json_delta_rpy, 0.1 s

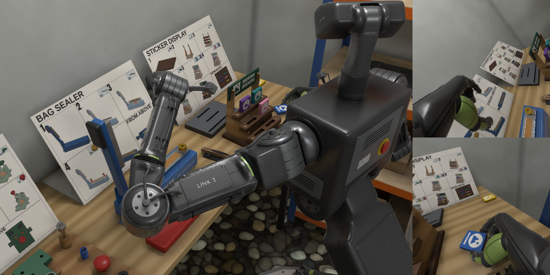R 454 -361 15, 31 70 -65, 91 -41 0, 29, tips 17 16 124, 15 75 125, 6 44 66, -10 40 59, -21 40 53. L 439 235 300, 39 -11 -91, -78 48 -39, 41, tips 15 -8 124, 14 -85 125, 6 -43 74, -10 -41 66, -21 -39 60. Base. Camera -406 836 946, 60 -53 -60, -67 -75 0

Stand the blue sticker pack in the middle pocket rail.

{"right": {"position": {"x": 0.7, "y": -0.9, "z": 6.2}, "grip": 0.15, "thumb": {"thumb_x": -0.1, "thumb_y": -2.4, "thumb_z": 0.8}, "index": {"index_x": -0.6, "index_y": 2.0, "index_z": 1.0}, "middle": {"middle_x": 0.0, "middle_y": 0.0, "middle_z": -1.0}, "ring": {"ring_x": 0.8, "ring_y": 0.9, "ring_z": -0.5}}}
